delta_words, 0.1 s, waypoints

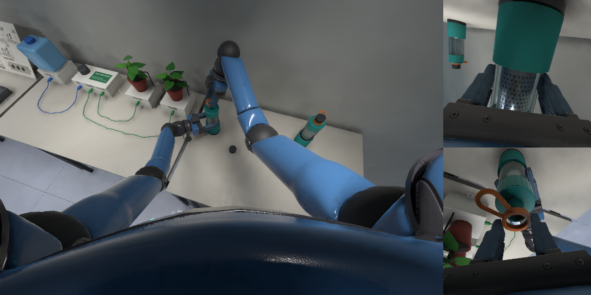R -47 610 536, -32 94 -10, 30 0 -95, 42. L -48 754 535, 88 21 44, -45 0 90, 66. Base. Camera 850, 0 90 45, 100 0 0

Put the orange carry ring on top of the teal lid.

R right 1 down 4 near 1 close 10 L right 0 tipleft 1 close 10 B500500501
